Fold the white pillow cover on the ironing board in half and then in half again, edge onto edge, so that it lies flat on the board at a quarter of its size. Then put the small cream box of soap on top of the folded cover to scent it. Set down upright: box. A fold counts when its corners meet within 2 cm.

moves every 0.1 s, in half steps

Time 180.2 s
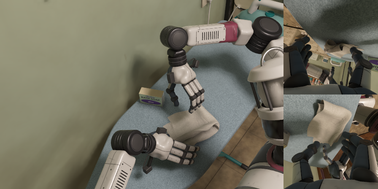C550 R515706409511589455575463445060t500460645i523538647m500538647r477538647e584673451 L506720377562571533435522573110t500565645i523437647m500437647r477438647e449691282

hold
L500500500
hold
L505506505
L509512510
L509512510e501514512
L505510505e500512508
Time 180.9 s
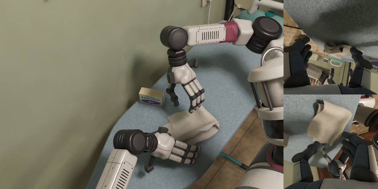C550 R515706409511589455575463445060t500460645i523538647m500538647r477538647e584673451 L508722379562571533436522573110t500565645i523437647m500437647r477438647e449692284

L500508502
L500506500
L500504500t500500499
hold
L497502503
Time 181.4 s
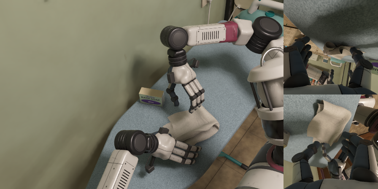C550 R515706409511589455575463445060t500460645i523538647m500538647r477538647e584673451 L508723379562571534435522573110t500565645i523437647m500437647r477438647e449693284

L493502506
L492502508
L492502508
L491502506t500502500
L491502506
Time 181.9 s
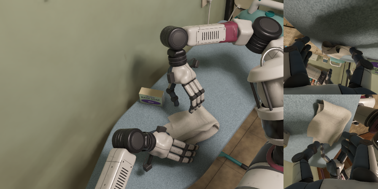C550 R515706409511589455575463445060t500460645i523538647m500538647r477538647e584673451 L506723381562571533436522573108t500563645i523437647m500437647r477438647e449693285

L492502508t500503500
L494502508
L495502505
hold
Lt500503499
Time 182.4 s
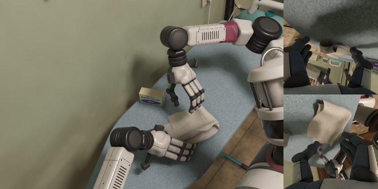C550 R515706409511589455575463445060t500460645i523538647m500538647r477538647e584673451 L505723382562571533436522573109t500564645i523437647m500437647r477438647e449693286

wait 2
L500496498
L501490496
L505488488t500501500
L510490483t500499501
L518496481
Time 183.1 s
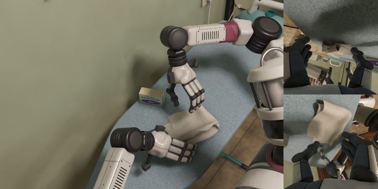C550 R515706409511589455575463445060t500460645i523538647m500538647r477538647e584673451 L506721380562571533435522573111t500566645i523437647m500437647r477438647e449692284

L521502483
L514508490t500499500
L508510498
L502508501
L500506502
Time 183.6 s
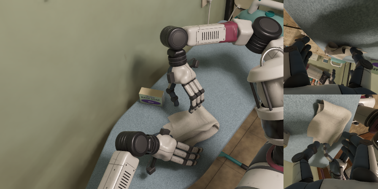C550 R515706409511589455575463445060t500460645i523538647m500538647r477538647e584673451 L509723378562571533435522573110t500565645i523437647m500437647r477438647e449692283

hold
hold
L497502503
L493502506
L492502508
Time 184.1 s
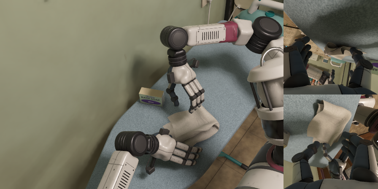C550 R515706409511589455575463445060t500460645i523538647m500538647r477538647e584673451 L508723378562571533435522573109t500564645i523437647m500437647r477438647e449692283

L492502508
L490502509
L490502509
L492502508t500502500
L491502506
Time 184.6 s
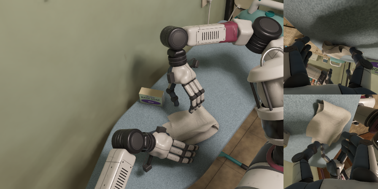C550 R515706409511589455575463445060t500460645i523538647m500538647r477538647e584673451 L506723380562571533436522573108t500563645i523437647m500437647r477438647e449692285

hold
Lt500503499
hold
hold
R492508494
R482518486
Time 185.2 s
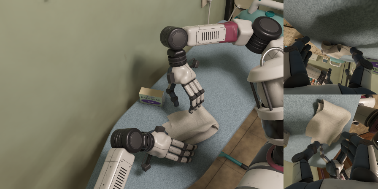C550 R515706409511589455575463445060t500460645i523538647m500538647r477538647e584673451 L505723381562571534436522573110t500565645i523437647m500437647r477438647e449692285

R473528480
R467532475
R464538471
R464542471
R472538478
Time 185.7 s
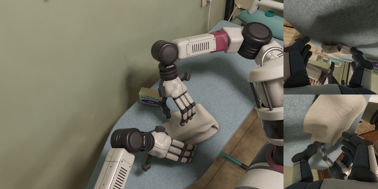C550 R506715402511589455574462445060t500460645i523538647m500538647r477538647e576676448 L505723381562571534436522573110t500565645i523437647m500437647r477438647e449692285

R481532482e484520494
R489526488e491518496 Le501508504
R494520491e496512499
R497514497
R500510500
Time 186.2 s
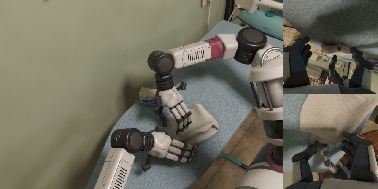C550 R503722399511589455575463445060t500460645i523538647m500538647r477538647e573680447 L505723381562571533436522573110t500565645i523437647m500437647r477438647e449693285

R500508502
R500506500
hold
R500504500
R503504503
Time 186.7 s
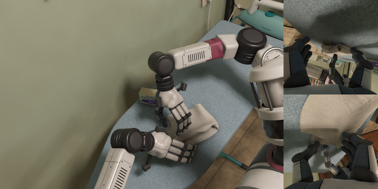C550 R503723399511589455575463445059t500461645i523538647m500538647r477538647e573680447 L505723381562571534436522573110t500565645i523437647m500437647r477438647e449693285

R508502506
R510502508
R510502508 Lt500501500
R510502508
R511502510
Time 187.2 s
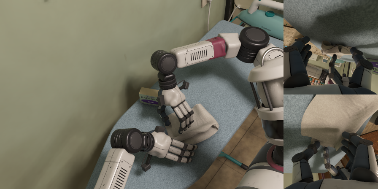C550 R505723400510589455575463445059t500461645i523538647m500538647r477538647e575680448 L505723381562571534436521573110t500565645i523437647m500437647r477438647e449693285

R511502510
R510502508t500498501
hold
hold
hold
L500496502
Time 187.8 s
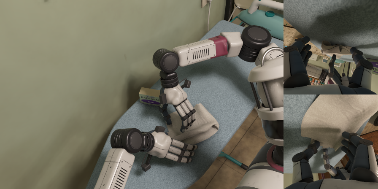C550 R507723402510589455575463445059t500460645i523538647m500538647r477538647e577680449 L505723381562571534436522573110t500565645i523437647m500437647r477438647e449693285

L500490500
L500488498t500500501
Rt500498500 L501490496t500499500
L506492492
L508496490
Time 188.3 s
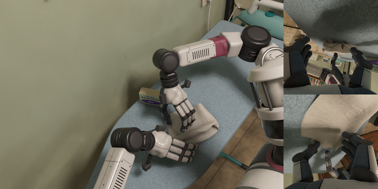C550 R507723402511589455575463445059t500461645i523538647m500538647r477538647e577680449 L506721380562571533436522573110t500565645i523437647m500437647r477438647e449692285

L504498493
hold
hold
L506504507
L511508512
L511510512
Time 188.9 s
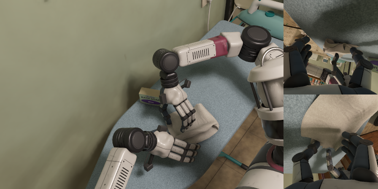C550 R507723402511589455575463445059t500460645i523538647m500538647r477538647e577680449 L507721380562571533436522573110t500564645i523437647m500437647r477438647e449692285

Rt500498499 L506510507
L503508503
L500506502
Rt500498500
hold
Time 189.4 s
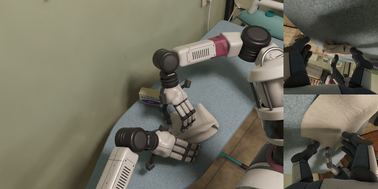C550 R507723402511589455575463445060t500460644i523538647m500538647r477538647e577680449 L508723381562571533435522573109t500564645i523437647m500437647r477438647e449692286

L499502504
Rt500498501 L496502511
L495502514
L495502514t500501500
L495502514
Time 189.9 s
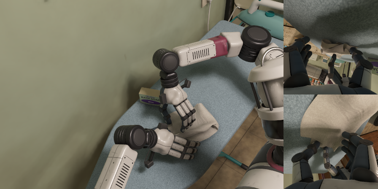C550 R507723402511589455575463445060t500460645i523538647m500538647r477538647e577680449 L507723384562571533436522573109t500564645i523437647m500437647r477438647e450692288

L495502515
R500494500 L495502515t500502500
R500484502 L495502514
R502476508t500500501 L495502514t500503500
R506476515t500501500 L497502513
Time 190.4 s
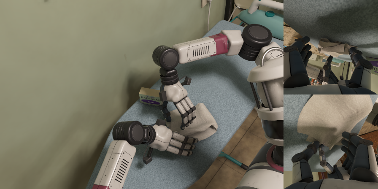C550 R508719403511589455575463445061t500459645i523538647m500538647r477538647e577679449 L506723387562571533435522573109t500564645i523437647m500437647r477438647e450692291

R511480528 L497502515
R513488536e516502508 L495502514t500503499
R511496537e518506508 L495502514
R509502531e514506505 L495502514
R506502517 L498502509
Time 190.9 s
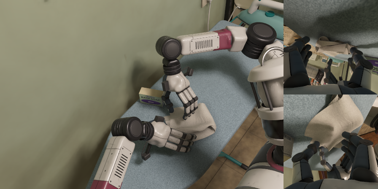C550 R511717411511589455575463445060t500460645i523538647m500538647r477538647e581679451 L505723390562571533436522573110t500565645i523437647m500437647r477438647e450692294

hold
hold
hold
L500498500
L498492500t500501500e499504502
L498488500
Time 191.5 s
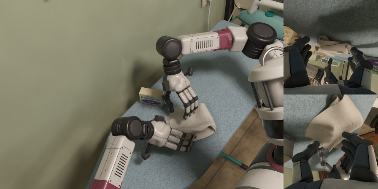C550 R511717411511589455575463445060t500460645i523538647m500538647r477538647e582679451 L505722391562571533435522573111t500566645i523437647m500437647r477438647e451692295

L498490499t500499500
L490486494
R500500500502502500500t500504500i500496500m500496500r500496500 L480488484
R498502499504508501500t500512500i500488500m500488500r500488500 L467490475t500499500
R496502493507514503500t500512500i500488500m500488500r500488500 L459494465
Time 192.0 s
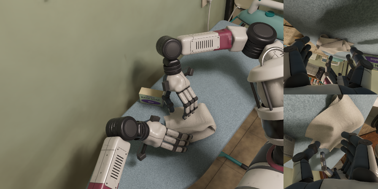C550 R510717411510589456573464442052t500463645i523534647m500534647r477534647e582679451 L501719388562571533435522573110t500565645i523437647m500437647r477438647e450691291

R495500489511520502500t500504499i500498499m500498499r500498499 L449496457
R492498485513526501500t500515496i500492498m500493498r500492498 L443500452
R490500484515530501500t500504499i500498500m500498500r500497500 L446502455e499510453
R490500484516532500500t500515496i500491499m500491499r500491499 L456500461
R490500484518532500500t500498502i500500501m500500501r500500501 L466500471
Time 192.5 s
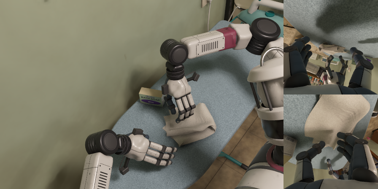C550 R508718408500594467557473423029t500477643i523524646m500524646r477524646e583674451 L487719376562571533436522573110t500565645i523437647m500437647r477438647e449692279

R490498482518532498500 L476500479
R490500482516532498500t500494502 L487502489
R488502482516532496500 L495502497
R488500484518532496500e477478483
R490500482517532494500
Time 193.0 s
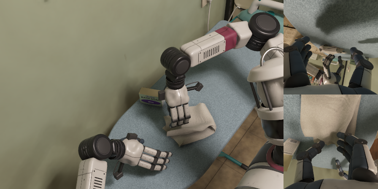C550 R505718404495598483531486406033t500474645i523525647m500525646r477525647e580666447 L484719373562571533436522573110t500565645i523437647m500437647r477438647e450692276

R490500482515532492500
R488500482515532492500
R488500484515528492500
R492500485511524493500
R494500491507518496500
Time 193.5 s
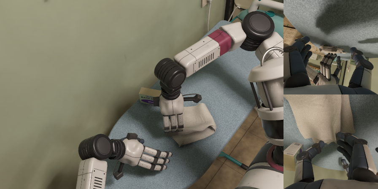C550 R502718400499600497506497400034t500473645i523525647m500525646r477525647e572660440 L484719373562571533436522573110t500565645i523437647m500437647r477438647e450692276

R495500495505512497500
R497500497503506497500
hold
hold
hold
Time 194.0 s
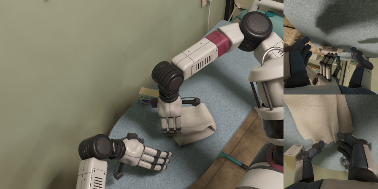C550 R502718399501600500498500400034t500473645i523525647m500525646r477525647e570658439 L484719373562571533436522573110t500565645i523437647m500437647r477438647e450692276

R500510500
R500520500
R500524500
R500520500e497516505
R500516500
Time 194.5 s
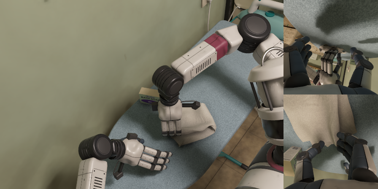C550 R502722399501600500498500400034t500473645i523525647m500525646r477525647e570660439 L484719373562571533436522573110t500565645i523437647m500437647r477438647e450692276

R500514500r500499500
Rt500504499i500498499m500498499r500498499
R500502498t500507498i500496499m500497499r500496499
R499500496t500509498i500495499m500496499r500495499
R501500496
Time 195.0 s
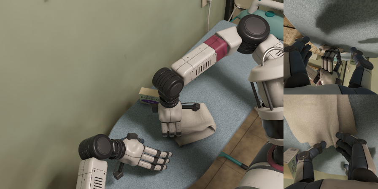C550 R502724398501600500498500400024t500480643i523521646m500522646r477521646e569662439 L484719373562571533436522573110t500565645i523437647m500437647r477438647e450692276

R501500496t500505499i500497500m500496500r500497500
Rt500499502i500499501m500499501r500499501
R499500496t500501502i500497501m500498501r500497501
R499500496i500497501m500497501r500496501
R499500496t500503500i500495500m500496500r500495500
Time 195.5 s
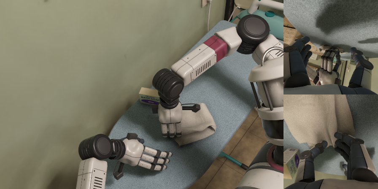C550 R502724397501600500498500400018t500482645i523517647m500518647r477517647e569661439 L484719373562571533436522573110t500565645i523437647m500437647r477438647e450692276

R499500496t500504500i500495500m500495500r500494500
R501500496t500504500i500495500m500495500r500495500
R501500496t500504500i500495500m500495500r500495500
Rt500504500i500495500m500495500r500494500
R499500496t500504500i500495500m500495500r500494500
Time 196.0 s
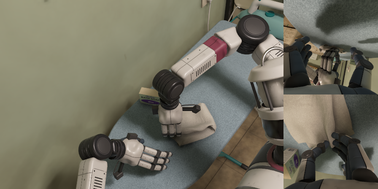C550 R502724396501600500498500400006t500488645i523510647m500511647r477509647e568661439 L484719373562571533436522573110t500565645i523437647m500437647r477438647e450692276

Rt500504500i500495500m500495500r500494500
Rt500504501i500494500m500495500r500494500
Rt500504501i500494500m500495500r500494500
Rt500505500i500494500m500494500
Rt500507499i500495499m500492499r500497499
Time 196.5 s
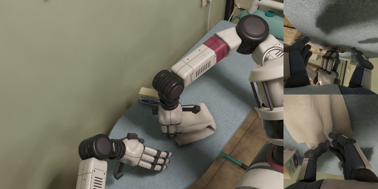C550 R502724396501600500498500400001t500490646i523503647m500509649r477501647e568661439 L484719373562571533436522573110t500565645i523437647m500437647r477438647e450692276

Rt500504498i500498499m500496498
Rt500508497i500497499m500493497r500497499
Rt500511495i500495498m500491496r500496498
R500498500t500513494m500490496r500496498
R500496500i500496498
R500494500
R500492500t500511495
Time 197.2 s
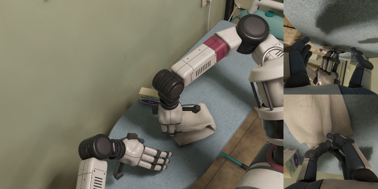C550 R502723396501600500498500400000t500492646i523498645m500510649r477496645e568661438 L484719373562571533436522573110t500565645i523437647m500437647r477438647e450692276

R503490495500496500500
R506492490500490500500
R509494486500486500500
R510496481500482500500
R510498481500480500500
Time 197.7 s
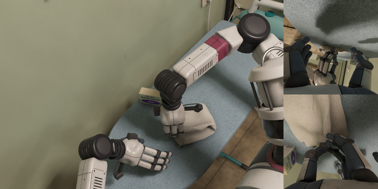C550 R503721393500600500508500400000t500493646i523497645m500510649r477496645e568659438 L484719373562571533436522573110t500565645i523437647m500437647r477438647e450692276

R510500481500480500500
R510500481500482500500e496508501
R508500484500484500500
R507500486500486498500
R505500488500490498500
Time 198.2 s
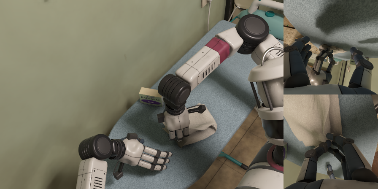C550 R506721389501600500524500403000t500493646i523498645m500510649r477496645e568660438 L484719373562571533436522573110t500565645i523437647m500437647r477438647e450692276

R503500493498494500500
hold
R500500502500500500500
hold
hold
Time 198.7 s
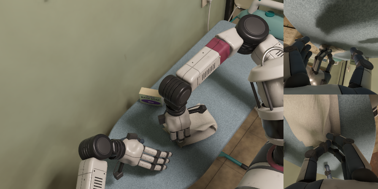C550 R506721388501600500526500404000t500493646i523498645m500510649r477496645e568660438 L484719373562571533436522573110t500565645i523437647m500437647r477438647e450692276

hold
R501500496500498500500
R502500491500494500500
R505500488500490500500
R507500486500488500500
R506500484500486500500
